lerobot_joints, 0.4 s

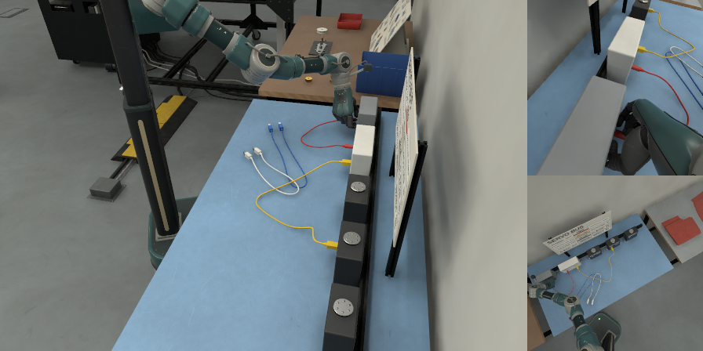R joints 49 16 -52 47 20 -83 156, 674 -219 34, 49 9 -87, -46 -82 -35, 14, tips 16 26 106, 17 67 107, 6 43 73, -10 40 64, -21 40 58. Torso joints 817. Base. Camera 117 -1442 845, 13 77 -63, 98 -19 -3
{"j1.pos": 49.1, "j2.pos": 15.9, "j3.pos": -51.7, "j4.pos": 47.0, "j5.pos": 20.0, "j6.pos": -82.9, "j7.pos": 156.0, "grip.pos": 15, "thumb_x.pos": 16.4, "thumb_y.pos": 26.3, "thumb_z.pos": 106.3, "index_x.pos": 17.3, "index_y.pos": 67.3, "index_z.pos": 107.4, "middle_x.pos": 6.2, "middle_y.pos": 43.4, "middle_z.pos": 72.7, "ring_x.pos": -10.0, "ring_y.pos": 40.3, "ring_z.pos": 64.2, "little_x.pos": -21.4, "little_y.pos": 39.5, "little_z.pos": 58.1, "t1.pos": 817.3, "forward.pos": 0.0, "left.pos": 0.0, "turn_left.pos": 0.0}

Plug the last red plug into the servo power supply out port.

{"j1.pos": 48.8, "j2.pos": 17.2, "j3.pos": -51.3, "j4.pos": 49.7, "j5.pos": 20.2, "j6.pos": -84.6, "j7.pos": 156.0, "grip.pos": 15, "thumb_x.pos": 16.2, "thumb_y.pos": 26.2, "thumb_z.pos": 106.3, "index_x.pos": 17.2, "index_y.pos": 67.7, "index_z.pos": 107.5, "middle_x.pos": 6.5, "middle_y.pos": 43.6, "middle_z.pos": 74.1, "ring_x.pos": -10.0, "ring_y.pos": 40.2, "ring_z.pos": 65.6, "little_x.pos": -21.2, "little_y.pos": 39.6, "little_z.pos": 58.6, "t1.pos": 817.3, "forward.pos": 0.0, "left.pos": 0.0, "turn_left.pos": 0.0}
